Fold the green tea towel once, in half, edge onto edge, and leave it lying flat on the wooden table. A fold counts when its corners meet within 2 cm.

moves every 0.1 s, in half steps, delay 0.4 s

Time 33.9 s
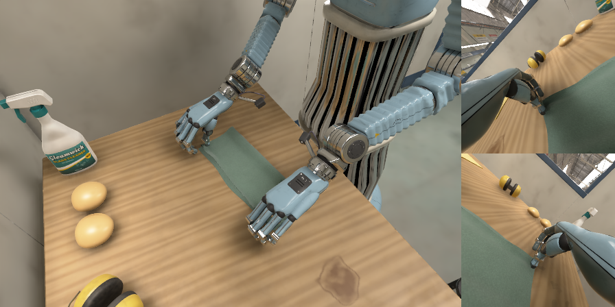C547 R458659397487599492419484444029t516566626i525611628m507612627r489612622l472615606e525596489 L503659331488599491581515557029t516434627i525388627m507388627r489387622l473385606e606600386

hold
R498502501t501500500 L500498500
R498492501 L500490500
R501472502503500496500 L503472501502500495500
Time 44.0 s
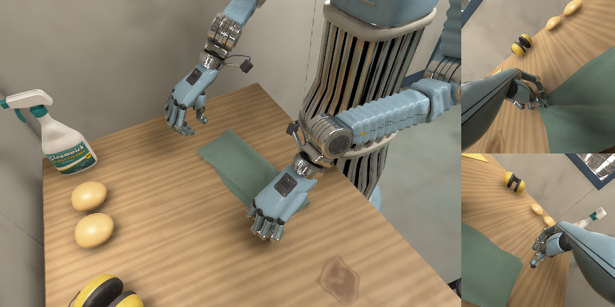C547 R459640396508599506418510443029t517567626i525611628m507612627r489612622l472615606e509588488 L504659336514598510581483556000t515414624i528410627m505409628r489410622l472408607e600598375

R499544494489500514500 L501500502
R502534499493500513500
R500524500494500510500 L500502500
R501514502
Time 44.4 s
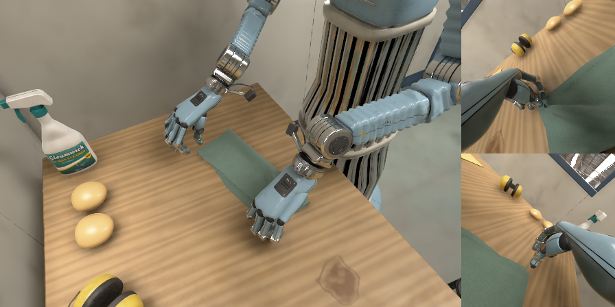C547 R455653390494600496418492443029t517567626i525611628m507612627r489612622l472615606e516592483 L504660336514598510581483556000t515414624i528410627m505409628r489410622l472408607e600598375

R501506502
hold
R500500500
hold
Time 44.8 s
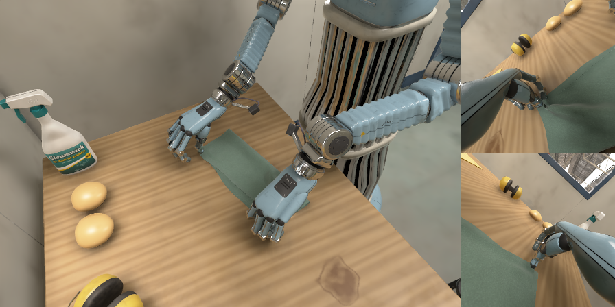C547 R455658390487599492419485443029t517567626i525611628m507612627r489612622l472615606e521594481 L504660336514598510581483556000t515414624i528410627m505409628r489410622l472408607e600598375

hold
R500502500 L501502502
R500504500 L501504502
R500504500 L501506502
R500504500
R499506498 L500506500
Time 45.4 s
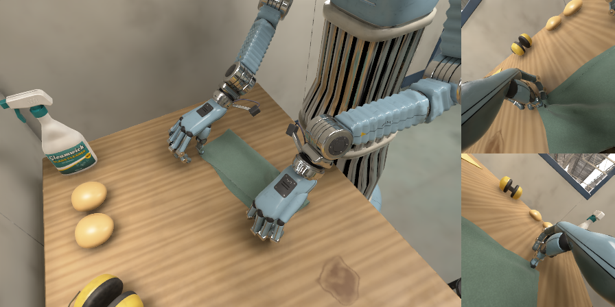C547 R455658390487599492419485443029t517567626i525611628m507612627r489612622l472615606e521594481 L504660336514598510581483556000t515414624i528410627m505409628r489410622l472408607e600598375

R499506498
R500506500t499499500
hold
R499504503
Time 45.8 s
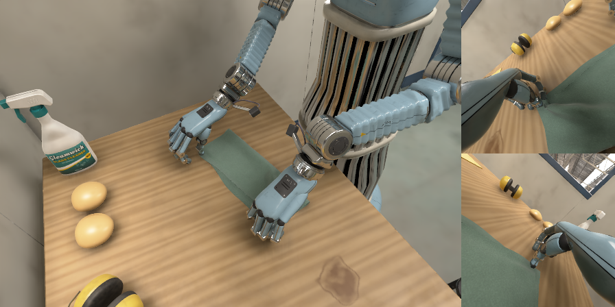C547 R455659390487599492419485443029t517567626i525611628m507612627r489612622l472615606e522594480 L504660336514599510581483556000t515414624i528410627m505409628r489410622l472408607e600598376

R498504505
R497506508
R498506510
R497506513
R497506515
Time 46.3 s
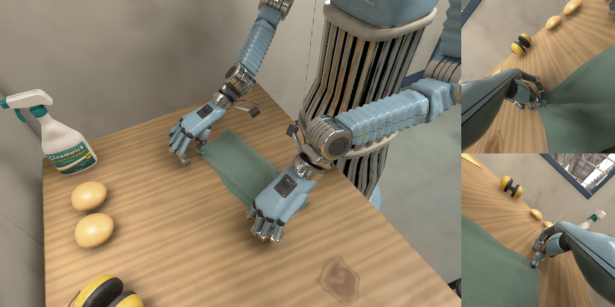C547 R455659390487599491419485443029t516567626i525611628m507612627r489612622l472615606e521594480 L504660336514599510581483556000t515414624i528410627m505409628r489410622l472408607e600598376

R497506513
R496506511 L503504501
R497508508
hold
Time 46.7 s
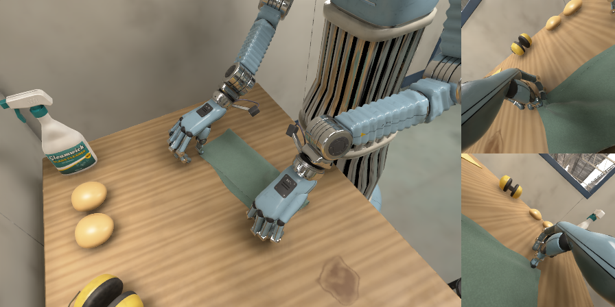C547 R455659392487599491419484443028t516567626i525611628m507612627r489612622l472615606e521595482 L504660336514599510581483556000t515414624i528410627m505409628r489410622l472408607e600598376

Rt500498501
hold
L500504500
R498508505t499497500
Rt499498500m500499500l500499500 Lt504482491i493512495l500499500
L500498500t503490496i495506497m501503498r500494501l500494500
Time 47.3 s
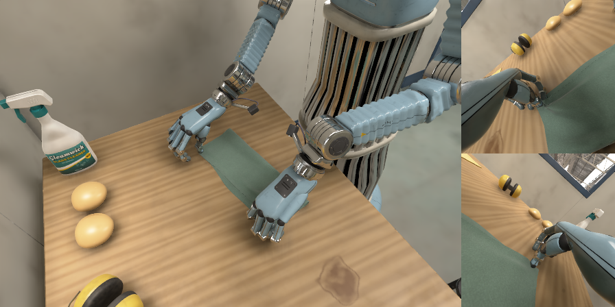C547 R454659392487599491419485443028t517567627i525611628m507612627r489612622l472615606e521595483 L504660336514599510581483556000t515414624i528410627m505408628r489410622l472408607e600598376

Rt498498500 L501492502t502506501i498492499m501492499r500485501l500487501
L500490500496498502500t502515503i500481500m501486499r500485501l500481500
L500492500494498505500t502521503i500480500m500484499r500483499l501486500
L501496502493500508500t501517501i499484500m500485499l500489499
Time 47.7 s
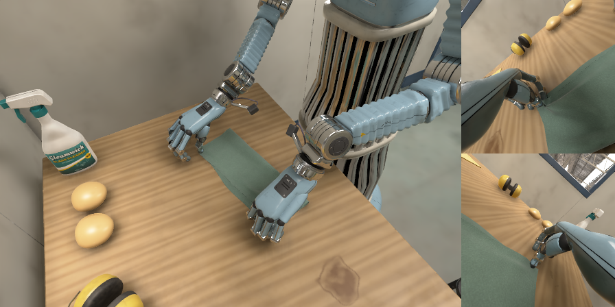C547 R454659392487599491419485443028t517567627i525611628m507612627r489612622l472615606e521594483 L504660336514598510581483556000t514414624i527409628m506408628r489409622l472406607e600598376

Rt499499500 L501496502492500511500t500508500i498494500m500492500l500495499
L503498501490500512500i498499500m500497500
Rt499499500 L504500503489500514500i499501500
Rt500499500 L504502503488500517500t500499498
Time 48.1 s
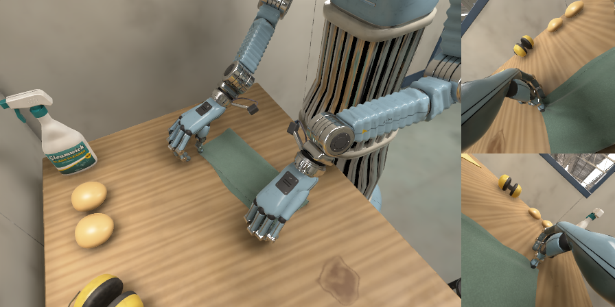C547 R454659392487599491419485443028t516566627i525611628m507611628r489612622l472615606e521594483 L504659336510599507581488557026t517432627i526389628m507391627r489390622l473388607e602598378

Rt500499500 L503502501488500517500t500498498
Rt500499499 L500502496488500517500
L497502490489500514500
L496502488492500511500
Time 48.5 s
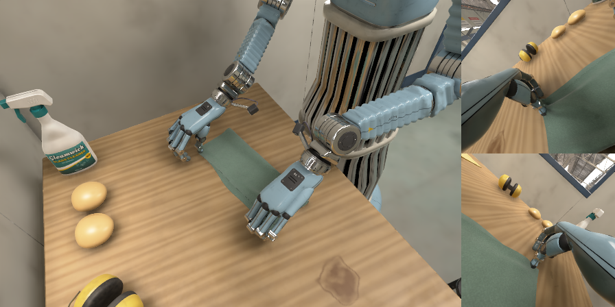C547 R454659392487599491419485443028t516567627i525611628m507611628r489612622l472615606e521594483 L505658336499600499582501557030t516435627i525388627m507388627r489387622l472385606e606599383

R500506504t499497500 L493500486
L491502482
Rt499496500 L491502482
Rt499496500 L494504488
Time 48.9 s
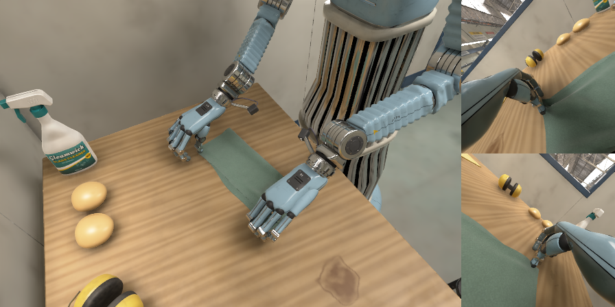C547 R454660393487599491419485443026t516569626i525611628m507611627r489612622l472615606e521594483 L504659334488599491581514557029t516433626i525388627m507388627r489387622l472385606e607600387

L495506491
Rt500495500 L497506495
L499504498
L500502500
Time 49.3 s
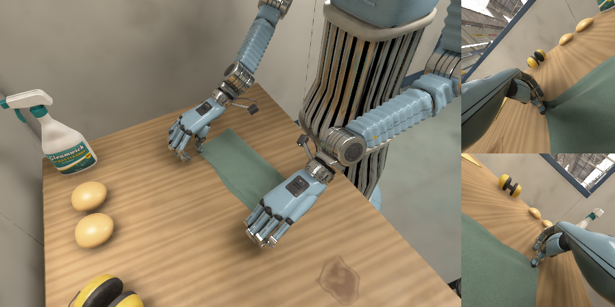C547 R454660393487599491419485443027t516568626i525611628m507611628r489612622l472615606e521595483 L502659331488599491581515557029t516433626i525388627m507388627r489387622l472385606e605600385

Lt500501500
R499498503t499495500 L500494500498500501500
R499486503 L500484500500500500500
R502466504503500496500t499495500 L501466502504500494500
R504446504507502487500t500499500 L504446503509500487500
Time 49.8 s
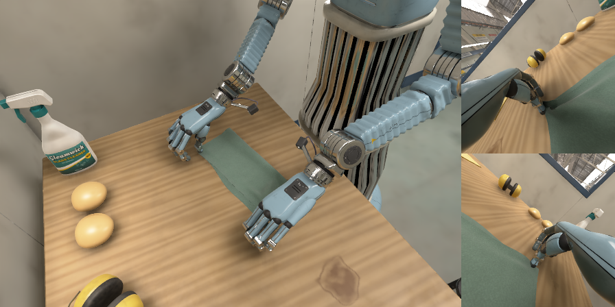C547 R454660393487599491419485443027t516568626i525611628m507611628r489612622l472615606e521595483 L502660330488599491581515557029t516433626i525388627m507388627r489387622l472385606e604600384

R510430506514500479500t500501500 L510432506515498481500
R516424510519498475500 L516424510518500478500
R522424516518498473500e445466515 L522422513519502475500
R527428522518500473500e451466509 L527428518518502473500
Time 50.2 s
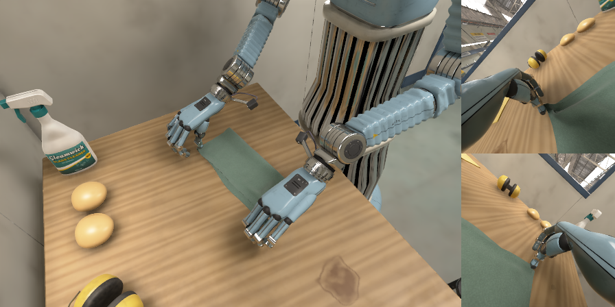C547 R455653394491599494418489444030t516565627i525611628m507611628r489612622l472614606e518593486 L502653330493600494581509557029t516434626i525388627m507388627r489387622l472385606e606599381

R527442522516498478500 L529442517514500479500
R523458520512498485500 L527458513511500486500
R517474516 L519474511
R509484509 L510486506503500496500
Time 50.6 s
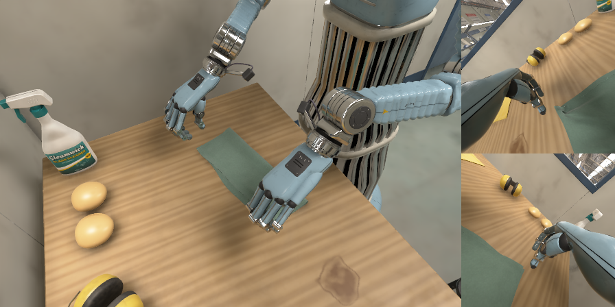C547 R460637398510599507418512444029t516566627i525611628m507611628r489612622l472614606e507587490 L508637334511599507581487557029t516434626i525388627m507388627r489387622l472385606e606595371

L504494503
hold
hold
hold
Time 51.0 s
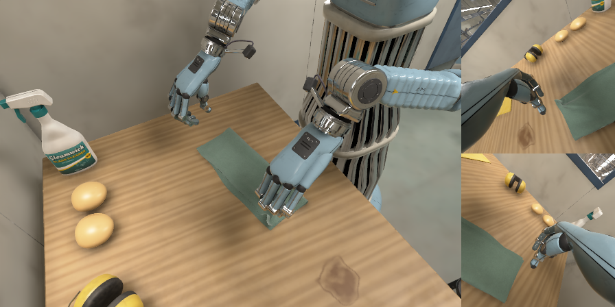C547 R464630401516598512420520444029t516566627i525611628m507611628r489612622l472614606e505585492 L513631336517598512580479557029t516434626i525388627m507388627r489387622l472385606e607594369

L499510507500504500500
L497526513499510503500
L495548516497516504500
L496564518496522506500
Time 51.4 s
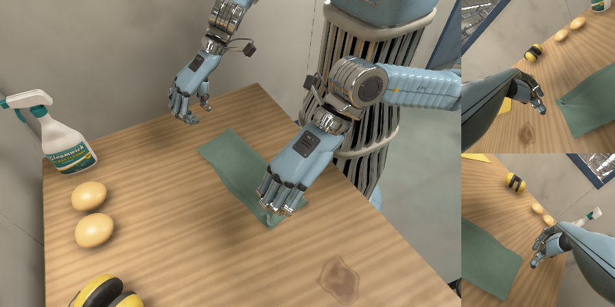C547 R464630401516598512420520444029t516566627i525611628m507611628r489612622l472614606e505584491 L513630336517598512580479557029t516434626i525388627m507388627r489387622l472385606e607594368

L494574514497524508500
L496574509497524508500
L497560504498520505500
L497542499499512503500
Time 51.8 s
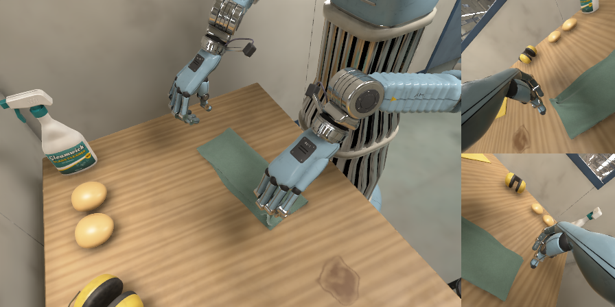C547 R464630401516598512420520444029t516566627i525611628m507611628r489612622l472614606e505584491 L511640339516598508586482547029t516434626i525388627m507388627r489387622l472385606e610594370

L496530497499506503500
L496526497
L496520496
L492514493
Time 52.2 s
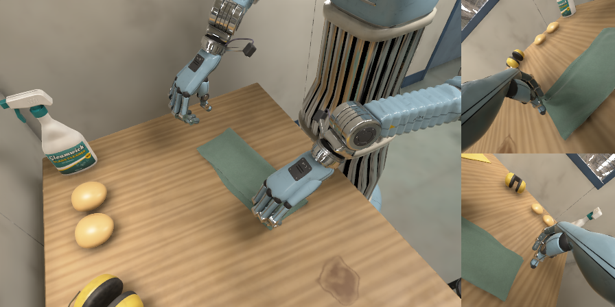C547 R464630401516598512420520444029t516566627i525611628m507611628r489612622l472614606e505584491 L510653340514599505593485534029t516434626i525388627m507388627r489387622l472385606e611593368

L491510491
L492508493
L495506494
L496506496
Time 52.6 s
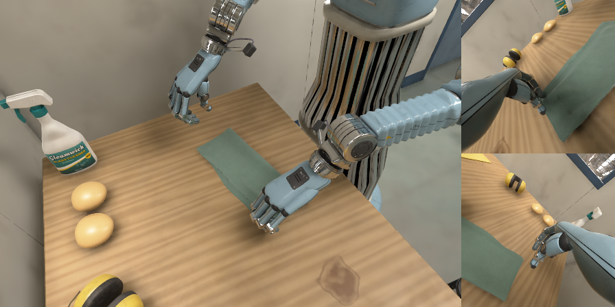C547 R464630401516598512420520444029t516566627i525611628m507611628r489612622l472614606e505584491 L509658339513599505593486533029t516434626i525388627m507388627r489387622l472385606e610593368

L497506495
L499506498
hold
hold
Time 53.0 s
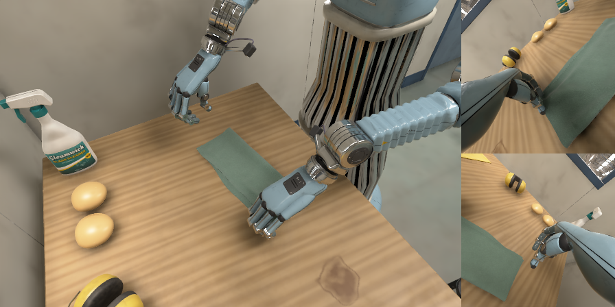C547 R464630401516598512420520444029t516566627i525611628m507611628r489612622l472614606e505584491 L507659337513599505593486533029t516434626i525388627m507388627r489387622l472385606e608593367

hold
L502502499
L502494499i501500500
L502482499
L503462501500498500500
L505444502500496500500
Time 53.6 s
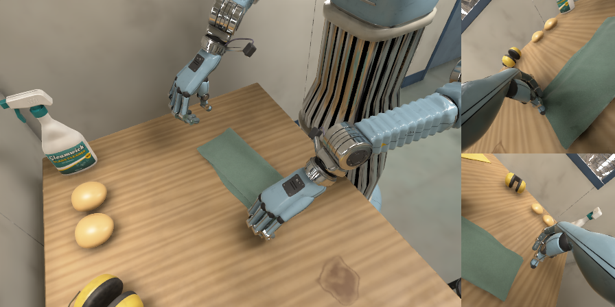C547 R464630401516598512420520444029t516566627i525611628m507611628r489612622l472614606e505584491 L507660337512599505593487533028t516434626i525389627m507388627r489387622l472385606e607593367

L507428501501490497500i499500500
L513420498502484495500
L517420498504480494500
L521424498504478491500
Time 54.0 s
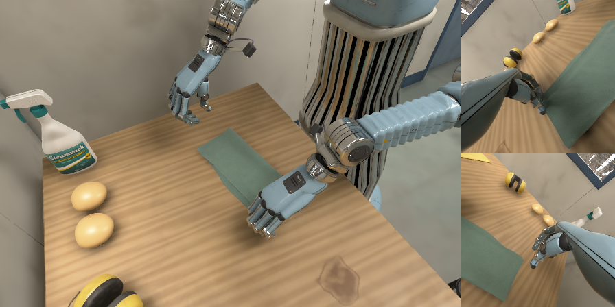C547 R464630401516598512420520444029t516566627i525611628m507611628r489612622l472614606e505584491 L508654337513599505593487534029t516434626i525389627m507388627r489387622l472385606e609593366

L521440496503480492500
L516458496502482495500
L513476498503488496500
L508488498502492499500
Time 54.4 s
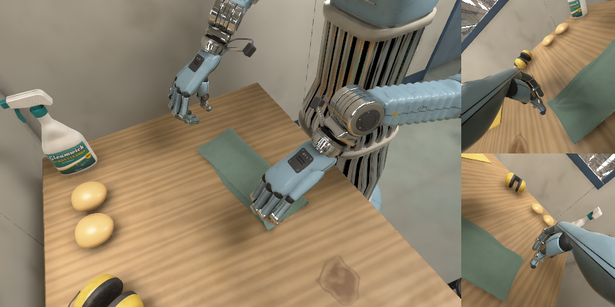C547 R464630401516598512420520444029t516566627i525611628m507611628r489612622l472614606e505584491 L511637337515599508587483546029t516434626i524389627m507388627r489387622l472385606e610593367

L503494501
L501498502
hold
hold
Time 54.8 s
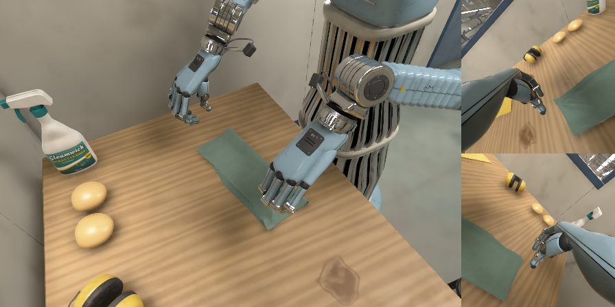C547 R464630401516598512420520444029t516566627i525611628m507611628r489612622l472614606e505584491 L514629336517598511581480555029t516434626i524389627m507388627r489387622l472385606e610593367

hold
hold
hold
hold
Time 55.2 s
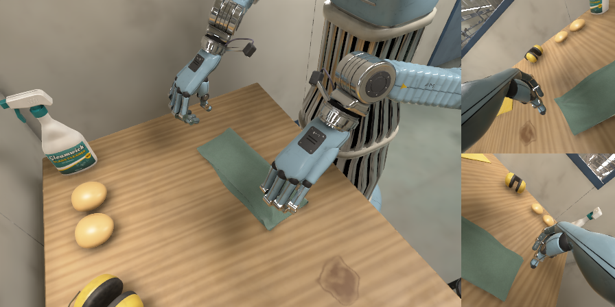C547 R464630401516598512420520444029t516566627i525611628m507611628r489612622l472614606e505584491 L514628336517598512580480556029t516434626i524389627m507388627r489387622l472385606e609593367

hold
hold
hold
hold
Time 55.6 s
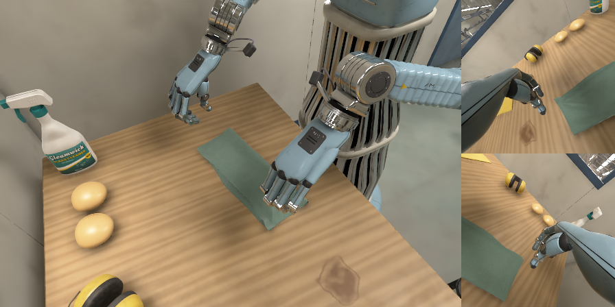C547 R464630401516598512420520444029t516566627i525611628m507611628r489612622l472614606e505584491 L515628336517598512580480556029t516434626i524389627m507388627r489387622l472385606e609593367

hold
hold
hold
hold
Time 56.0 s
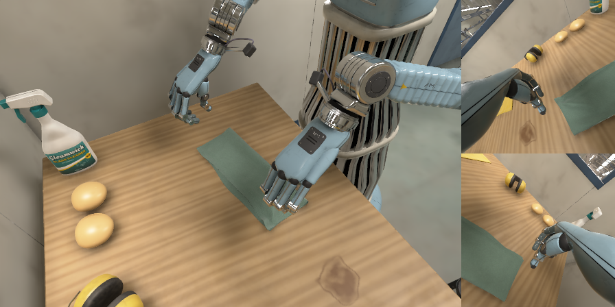C547 R464630401516598512420520444029t516566627i525611628m507611628r489612622l472614606e505584491 L515628336517598512580480556029t516434626i524389627m507388627r489387622l472385606e609593367

done
